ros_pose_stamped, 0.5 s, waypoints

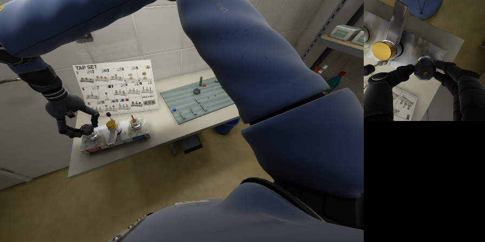R 582 303 134, -2 3 -100, -42 91 4, 46, tips 0 -34 176, 15 35 178, -15 34 178. Base. Camera 130 -22 591, 62 -18 -77, -28 -96 0
pose: {position: {x: 0.5819, y: 0.3026, z: 0.1338}, orientation: {x: 0.213, y: -0.977, z: -0.018, w: 0.008}}
gripper: {position: 0.0464}
thumb: {thumb_x: 0.0000, thumb_y: -0.0344, thumb_z: 0.1765}
index: {index_x: 0.0152, index_y: 0.0346, index_z: 0.1779}
middle: {middle_x: -0.0152, middle_y: 0.0343, middle_z: 0.1782}
base: {forward: 0.0000, left: 0.0000, turn_left: 0.000}

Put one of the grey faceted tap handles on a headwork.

pose: {position: {x: 0.5818, y: 0.3022, z: 0.1329}, orientation: {x: 0.213, y: -0.977, z: -0.018, w: 0.008}}
gripper: {position: 0.0586}
thumb: {thumb_x: 0.0000, thumb_y: -0.0410, thumb_z: 0.1764}
index: {index_x: 0.0152, index_y: 0.0403, index_z: 0.1780}
middle: {middle_x: -0.0152, middle_y: 0.0401, middle_z: 0.1782}
